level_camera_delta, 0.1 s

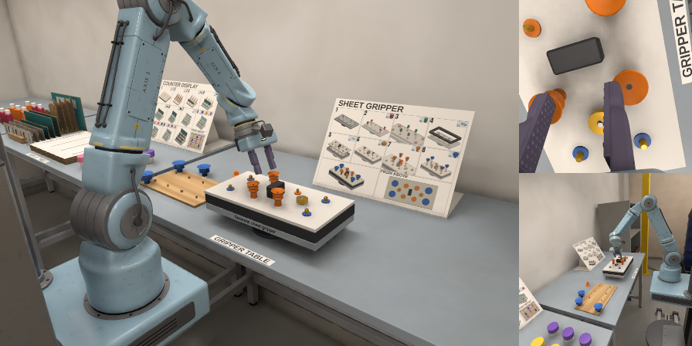R -15 356 934, 26 91 -31, -70 -3 -71, 43. Base. Camera 1370, -1 37 93, 100 4 0

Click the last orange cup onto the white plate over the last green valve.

R479506550495492494500 B500500500
